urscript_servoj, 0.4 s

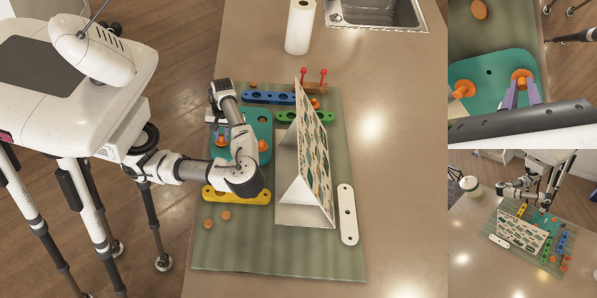R joints 13 108 -76 135 -68 87 19, 406 272 78, 0 -1 -100, -97 -25 0, 19. Torso joints 631. Base. Camera 742 -720 1226, -20 62 -76, 95 32 1
servoj([0.2320, 1.8829, -1.3319, 2.3649, -1.1818, 1.5150, 0.3361])
rq_move(212)
set_torso([0.631])
set_base([0.000, 0.000, 0.0000])

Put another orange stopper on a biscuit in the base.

servoj([0.2459, 1.8715, -1.3435, 2.3845, -1.2051, 1.4981, 0.3384])
rq_move(222)
